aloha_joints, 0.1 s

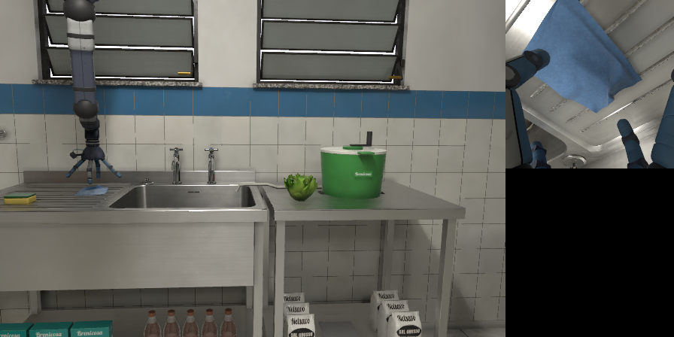R joints -17 4 79 1 -82 11, 313 92 956, 2 1 -100, 100 9 2, 120, tips 0 -68 147, 114 0 129, 0 68 146, -112 0 132. Torso joints 681. Base. Camera -1389 -532 1229, 99 -6 -13, -6 -100 1
[-0.290, 0.076, 1.376, 0.012, -1.430, 0.187, 0.80, 0.000, -0.068, 0.147, 0.114, 0.000, 0.129, 0.000, 0.068, 0.146, -0.112, 0.000, 0.132, 0.681, 0.000, 0.000, 0.000]

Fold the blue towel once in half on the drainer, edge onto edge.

[-0.309, 0.082, 1.404, 0.024, -1.481, 0.194, 0.80, 0.000, -0.068, 0.147, 0.114, 0.000, 0.129, 0.000, 0.067, 0.146, -0.116, 0.000, 0.128, 0.680, 0.000, 0.000, 0.000]
